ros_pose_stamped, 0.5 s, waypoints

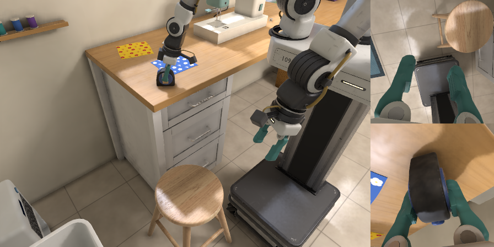R 379 -465 864, 21 -17 -96, 63 78 0, 31. L 457 40 922, 24 -11 -97, -42 -91 0, 43. Camera 846 218 1332, -48 -58 -66, -77 64 -1
right_pose: {position: {x: 0.3792, y: -0.4645, z: 0.8636}, orientation: {x: 0.330, y: 0.934, z: -0.046, w: 0.130}}
right_gripper: {position: 0.0311}
left_pose: {position: {x: 0.4572, y: 0.0398, z: 0.9219}, orientation: {x: 0.969, y: -0.211, z: 0.128, w: 0.029}}
left_gripper: {position: 0.0427}

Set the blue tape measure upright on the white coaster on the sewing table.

right_pose: {position: {x: 0.3246, y: -0.5239, z: 0.9028}, orientation: {x: 0.386, y: 0.912, z: -0.054, w: 0.127}}
right_gripper: {position: 0.0220}
left_pose: {position: {x: 0.4570, y: 0.0402, z: 0.9221}, orientation: {x: 0.968, y: -0.211, z: 0.128, w: 0.029}}
